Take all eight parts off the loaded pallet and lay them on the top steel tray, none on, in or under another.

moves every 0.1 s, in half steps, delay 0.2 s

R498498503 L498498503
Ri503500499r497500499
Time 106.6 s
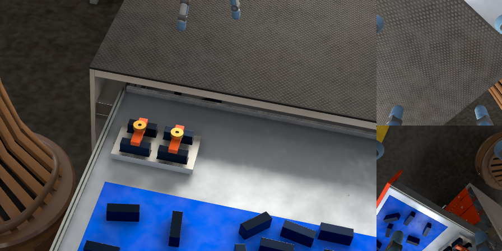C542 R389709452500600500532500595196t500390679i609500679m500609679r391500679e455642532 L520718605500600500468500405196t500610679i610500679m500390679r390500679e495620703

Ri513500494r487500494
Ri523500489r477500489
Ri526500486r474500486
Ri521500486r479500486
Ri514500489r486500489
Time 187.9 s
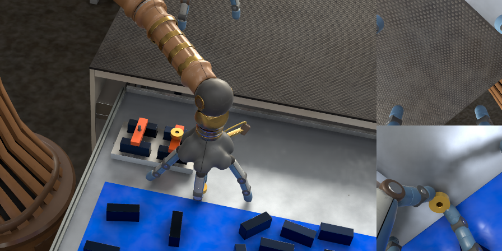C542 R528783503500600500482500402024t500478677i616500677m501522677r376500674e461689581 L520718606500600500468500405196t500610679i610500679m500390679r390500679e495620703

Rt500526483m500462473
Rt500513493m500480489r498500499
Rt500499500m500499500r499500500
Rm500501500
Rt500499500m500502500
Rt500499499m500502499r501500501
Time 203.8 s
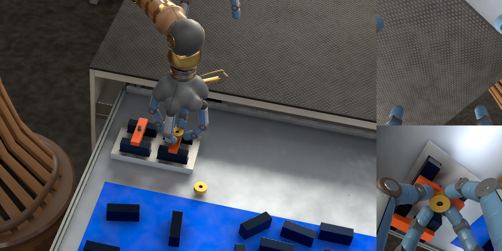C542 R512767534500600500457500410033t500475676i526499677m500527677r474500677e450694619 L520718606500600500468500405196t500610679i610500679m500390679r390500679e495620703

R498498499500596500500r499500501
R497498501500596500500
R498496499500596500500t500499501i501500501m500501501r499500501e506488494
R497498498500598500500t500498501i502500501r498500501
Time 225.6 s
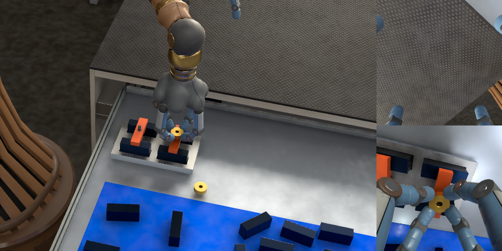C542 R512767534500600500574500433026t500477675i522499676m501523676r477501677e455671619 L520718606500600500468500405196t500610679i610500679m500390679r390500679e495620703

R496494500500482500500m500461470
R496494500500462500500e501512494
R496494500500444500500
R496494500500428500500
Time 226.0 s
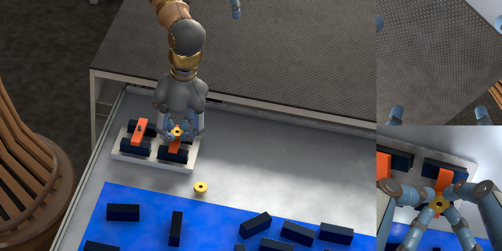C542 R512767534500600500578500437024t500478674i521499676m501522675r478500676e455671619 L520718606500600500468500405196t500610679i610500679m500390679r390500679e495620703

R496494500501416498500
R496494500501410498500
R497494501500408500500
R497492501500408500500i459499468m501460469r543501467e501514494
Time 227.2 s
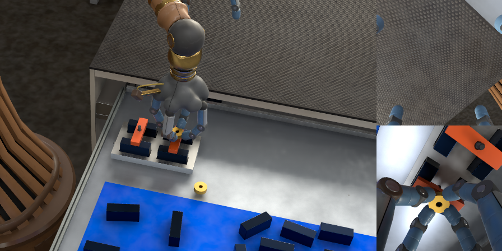C542 R512767534500600500531500595024t500478674i521499676m501522675r478500676e454676620 L520718606500600500468500405196t500610679i610500679m500390679r390500679e495620703

R496492500500408500500
R496492500500408500500t500526482m502461469
R494492501500408500500e499520494
R496492502501406498500
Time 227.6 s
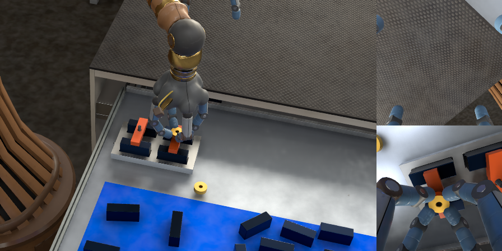C542 R512767534500600500462500592024t500478674i521499676m501522675r478500676e454679620 L520718606500600500468500405196t500610679i610500679m500390679r390500679e495620703

R494492501501404498500
R496492500500404500500
R494492501500404500500
R494492501500402500500
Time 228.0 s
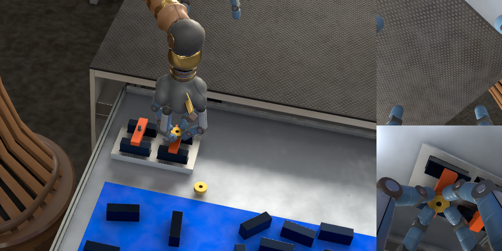C542 R512767534500600500410500544024t500478674i521498676m502521675r478500676e453682620 L520718606500600500468500405196t500610679i610500679m500390679r390500679e495620703

R496492500500402500500
R496492500500404500500
R496492500501404498500e499522490
R496492500501404498500
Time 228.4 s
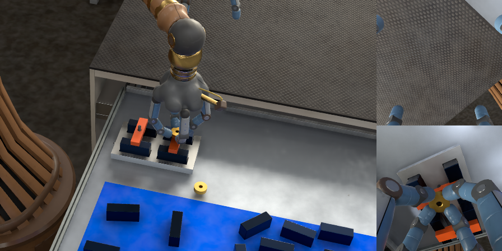C542 R512767534500600500404500472024t500478674i522498676m503522675r478501676e452685620 L520718606500600500468500405196t500610679i610500679m500390679r390500679e495620703

R496490500500404500500m500461470r541500468
R497490501500408500500
R497492501500416500500
R496492500500430500500
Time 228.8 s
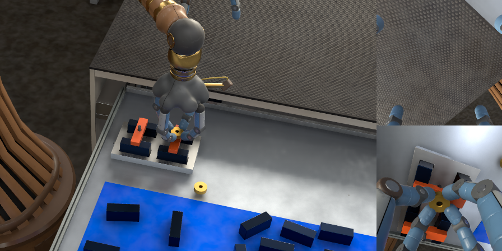C542 R512767534500600500448500415024t500478674i522498676m503522675r478501676e451690620 L520718606500600500468500405196t500610679i610500679m500390679r390500679e495620703

R497492501500448500500
R497492501500468500500
hold
hold
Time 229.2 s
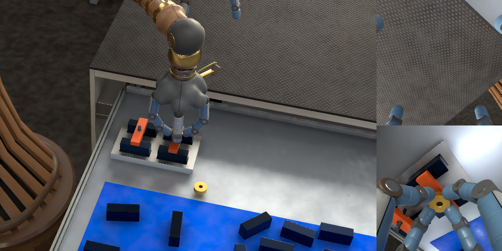C542 R512767534500600499498499400024t500478674i522498676m503522675r478501676e450693620 L520718606500600500468500405196t500610679i610500679m500390679r390500679e495620703

R496498500500500500500
hold
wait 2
R497498498500500500500
hold
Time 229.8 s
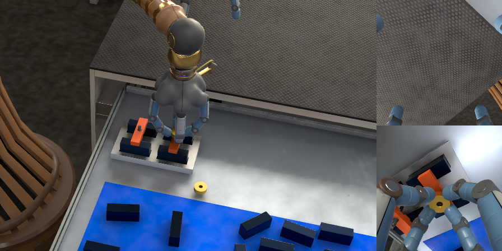C542 R512767534500600499505499400024t500478674i522498676m503522675r478501676e450694620 L520718606500600500468500405196t500610679i610500679m500390679r390500679e495620703

hold
Rr541499468
hold
Rt500514492i477500486m500478487r523499487
Rt500501500i499500500m500499500r501500500
Rt500499500i501500500m500501500r499500500
Rt500499500i501500500m500501500
Rt500499499i501500499m500501499r499500499
Rt500498499i501500499m500502499r498500499
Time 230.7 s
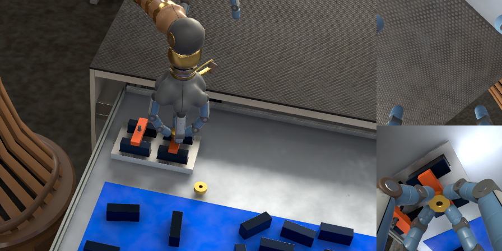C542 R512767534500600499505499400028t500476675i524498677m502524676r476501677e450694619 L520718606500600500468500405196t500610679i610500679m500390679r390500679e495620703

Rt500492502i509501501m499508501r491500501
Rt500489503i512501502m498510502r489500502
Rt500491503i509501502
Rt500497502m499505502
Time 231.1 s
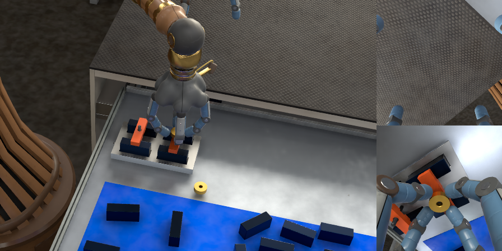C542 R512767534500600499505499400039t500471676i529499677m502529676r471501677e450694619 L520718606500600500468500405196t500610679i610500679m500390679r390500679e495620703

Rt500499502i501501501
Rt500500501
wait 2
R497494501503516499500
R497492501503534499500
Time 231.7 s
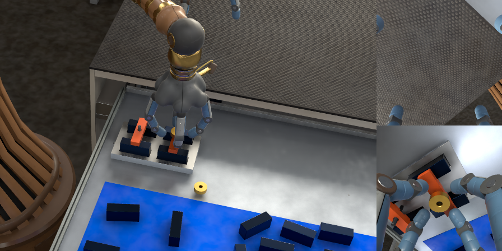C542 R512767534500600499505499400052t500465679i536500679m501536679r464501678e450694619 L520718606500600500468500405196t500610679i610500679m500390679r390500679e495620703

R496492500500552500500
R496496500500568500500
R497498498500582500500
R497500498500592500500
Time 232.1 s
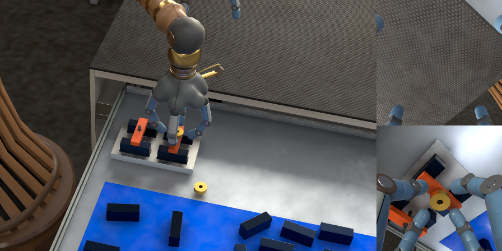C542 R512766535500600500474500403052t500465679i536500679m500536679r464501678e451691620 L520718606500600500468500405196t500610679i610500679m500390679r390500679e495620703

R498500499500596500500
R498498499500596500500
R497498498500596500500
R497498501500596500500
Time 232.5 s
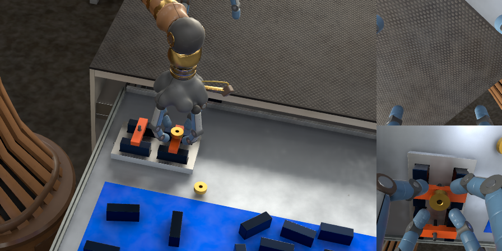C542 R512766534500600500418500443052t500465679i536500679m500536679r464501678e452687620 L520718606500600500468500405196t500610679i610500679m500390679r390500679e495620703

R498498499500594500500e504492493
R498498499500594500500
R497500498500594500500
R497500498500594500500
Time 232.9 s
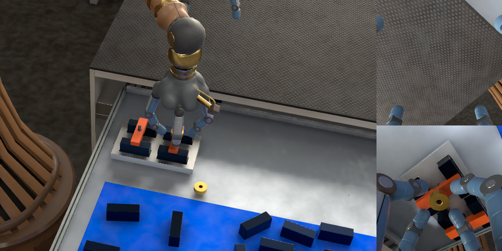C542 R512766534500600500401500512052t500465679i536500679m500536679r464501678e453683620 L520718606500600500468500405196t500610679i610500679m500390679r390500679e495620703

R497500498500594500500
R496500500500594500500
R497500501500592500500
R498498499500592500500e504496493
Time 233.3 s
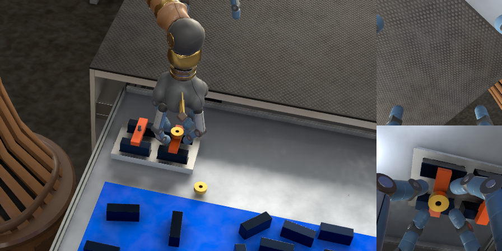C542 R512767534500600501434500575052t500465679i536500679m500536679r464501678e454679620 L520718606500600500468500405196t500610679i610500679m500390679r390500679e495620703

R498498499500592500500
R497500501500592500500
R497498501500592500500
R497498501500592500500
